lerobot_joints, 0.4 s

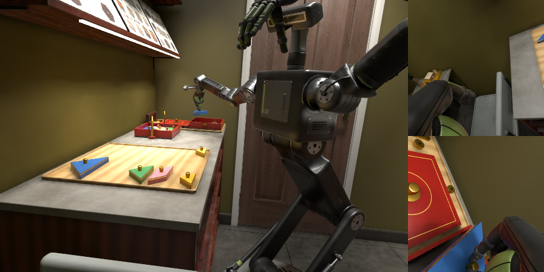R joints 133 109 -94 52 26 -82 22, 53 -886 992, -26 1 -97, -3 -100 -1, 1, tips 14 35 124, 16 56 125, 7 45 63, -10 43 56, -22 42 51. L joints 7 130 38 113 122 -78 43, 341 252 1276, 0 0 -100, -100 0 0, 96, tips 15 12 123, 21 -106 124, 4 -106 125, -13 -107 122, -28 -104 102. Torso joints 404. Base. Camera 705 789 1196, -38 -90 -22, -93 38 4
{"right_j1.pos": 133.4, "right_j2.pos": 109.4, "right_j3.pos": -94.5, "right_j4.pos": 52.4, "right_j5.pos": 26.4, "right_j6.pos": -81.8, "right_j7.pos": 21.6, "right_grip.pos": 1, "right_thumb_x.pos": 13.8, "right_thumb_y.pos": 34.7, "right_thumb_z.pos": 124.3, "right_index_x.pos": 16.4, "right_index_y.pos": 55.7, "right_index_z.pos": 125.4, "right_middle_x.pos": 6.7, "right_middle_y.pos": 44.8, "right_middle_z.pos": 62.7, "right_ring_x.pos": -10.4, "right_ring_y.pos": 43.1, "right_ring_z.pos": 56.0, "right_little_x.pos": -21.9, "right_little_y.pos": 41.9, "right_little_z.pos": 50.9, "left_j1.pos": 7.2, "left_j2.pos": 130.0, "left_j3.pos": 37.9, "left_j4.pos": 113.2, "left_j5.pos": 122.1, "left_j6.pos": -78.1, "left_j7.pos": 42.9, "left_grip.pos": 100, "left_thumb_x.pos": 15.0, "left_thumb_y.pos": 12.0, "left_thumb_z.pos": 123.1, "left_index_x.pos": 21.1, "left_index_y.pos": -105.7, "left_index_z.pos": 124.2, "left_middle_x.pos": 4.0, "left_middle_y.pos": -106.2, "left_middle_z.pos": 125.3, "left_ring_x.pos": -12.6, "left_ring_y.pos": -106.9, "left_ring_z.pos": 121.5, "left_little_x.pos": -28.2, "left_little_y.pos": -104.4, "left_little_z.pos": 102.2, "t1.pos": 404.2, "forward.pos": 0.0, "left.pos": 0.0, "turn_left.pos": 0.0}

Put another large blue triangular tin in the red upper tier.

{"right_j1.pos": 133.9, "right_j2.pos": 109.0, "right_j3.pos": -98.5, "right_j4.pos": 47.0, "right_j5.pos": 27.8, "right_j6.pos": -77.0, "right_j7.pos": 23.5, "right_grip.pos": 0, "right_thumb_x.pos": 17.8, "right_thumb_y.pos": 59.7, "right_thumb_z.pos": 113.3, "right_index_x.pos": 20.3, "right_index_y.pos": 31.7, "right_index_z.pos": 113.4, "right_middle_x.pos": 6.7, "right_middle_y.pos": 44.8, "right_middle_z.pos": 62.6, "right_ring_x.pos": -10.7, "right_ring_y.pos": 43.5, "right_ring_z.pos": 55.9, "right_little_x.pos": -21.5, "right_little_y.pos": 41.9, "right_little_z.pos": 50.8, "left_j1.pos": 7.2, "left_j2.pos": 129.9, "left_j3.pos": 37.9, "left_j4.pos": 113.2, "left_j5.pos": 122.0, "left_j6.pos": -78.2, "left_j7.pos": 42.9, "left_grip.pos": 100, "left_thumb_x.pos": 15.0, "left_thumb_y.pos": 12.0, "left_thumb_z.pos": 123.1, "left_index_x.pos": 21.1, "left_index_y.pos": -105.7, "left_index_z.pos": 124.2, "left_middle_x.pos": 4.0, "left_middle_y.pos": -106.2, "left_middle_z.pos": 125.3, "left_ring_x.pos": -12.6, "left_ring_y.pos": -106.9, "left_ring_z.pos": 121.5, "left_little_x.pos": -28.2, "left_little_y.pos": -104.4, "left_little_z.pos": 102.2, "t1.pos": 404.2, "forward.pos": 0.0, "left.pos": 0.0, "turn_left.pos": 0.0}
